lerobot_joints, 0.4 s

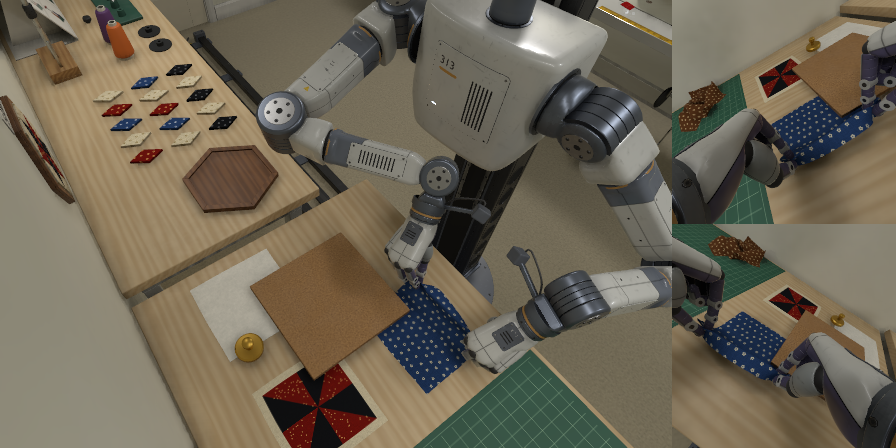R joints 74 2 -99 119 -147 93 -62, 364 143 57, -2 25 -97, 100 6 -1, 0, tips 16 39 125, 19 52 126, 6 45 63, -10 42 57, -22 41 51. L joints -18 46 18 134 59 -74 17, 388 295 52, -5 -24 -97, -98 18 1, 2, tips 15 -25 123, 19 -39 121, 6 -45 62, -10 -43 56, -22 -42 51. Torso joints 668. Base. Camera 776 359 859, -39 -44 -81, -75 67 0
{"right_j1.pos": 74.3, "right_j2.pos": 2.1, "right_j3.pos": -99.0, "right_j4.pos": 118.6, "right_j5.pos": -147.1, "right_j6.pos": 93.3, "right_j7.pos": -61.5, "right_grip.pos": 0, "right_thumb_x.pos": 15.6, "right_thumb_y.pos": 39.5, "right_thumb_z.pos": 125.1, "right_index_x.pos": 18.6, "right_index_y.pos": 52.0, "right_index_z.pos": 126.0, "right_middle_x.pos": 6.5, "right_middle_y.pos": 44.6, "right_middle_z.pos": 62.9, "right_ring_x.pos": -9.8, "right_ring_y.pos": 41.6, "right_ring_z.pos": 56.5, "right_little_x.pos": -21.7, "right_little_y.pos": 41.4, "right_little_z.pos": 51.2, "left_j1.pos": -18.3, "left_j2.pos": 46.3, "left_j3.pos": 17.7, "left_j4.pos": 134.1, "left_j5.pos": 58.7, "left_j6.pos": -74.3, "left_j7.pos": 17.2, "left_grip.pos": 2, "left_thumb_x.pos": 15.2, "left_thumb_y.pos": -25.4, "left_thumb_z.pos": 123.4, "left_index_x.pos": 18.8, "left_index_y.pos": -39.1, "left_index_z.pos": 120.6, "left_middle_x.pos": 6.4, "left_middle_y.pos": -45.0, "left_middle_z.pos": 62.3, "left_ring_x.pos": -10.4, "left_ring_y.pos": -42.7, "left_ring_z.pos": 56.0, "left_little_x.pos": -21.7, "left_little_y.pos": -41.9, "left_little_z.pos": 51.1, "t1.pos": 668.1, "forward.pos": 0.0, "left.pos": 0.0, "turn_left.pos": 0.0}

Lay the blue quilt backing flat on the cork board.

{"right_j1.pos": 76.3, "right_j2.pos": 2.2, "right_j3.pos": -95.2, "right_j4.pos": 118.6, "right_j5.pos": -142.3, "right_j6.pos": 95.2, "right_j7.pos": -62.1, "right_grip.pos": 0, "right_thumb_x.pos": 16.4, "right_thumb_y.pos": 54.9, "right_thumb_z.pos": 119.5, "right_index_x.pos": 19.3, "right_index_y.pos": 38.7, "right_index_z.pos": 120.7, "right_middle_x.pos": 6.5, "right_middle_y.pos": 44.7, "right_middle_z.pos": 62.9, "right_ring_x.pos": -9.8, "right_ring_y.pos": 43.6, "right_ring_z.pos": 55.5, "right_little_x.pos": -21.4, "right_little_y.pos": 41.5, "right_little_z.pos": 51.2, "left_j1.pos": -12.4, "left_j2.pos": 50.1, "left_j3.pos": 16.2, "left_j4.pos": 133.2, "left_j5.pos": 62.7, "left_j6.pos": -77.6, "left_j7.pos": 19.1, "left_grip.pos": 0, "left_thumb_x.pos": 15.7, "left_thumb_y.pos": -32.9, "left_thumb_z.pos": 121.7, "left_index_x.pos": 19.2, "left_index_y.pos": -36.2, "left_index_z.pos": 119.1, "left_middle_x.pos": 6.4, "left_middle_y.pos": -45.1, "left_middle_z.pos": 62.2, "left_ring_x.pos": -10.2, "left_ring_y.pos": -42.3, "left_ring_z.pos": 56.1, "left_little_x.pos": -21.3, "left_little_y.pos": -41.9, "left_little_z.pos": 51.1, "t1.pos": 668.1, "forward.pos": 0.0, "left.pos": 0.0, "turn_left.pos": 0.0}
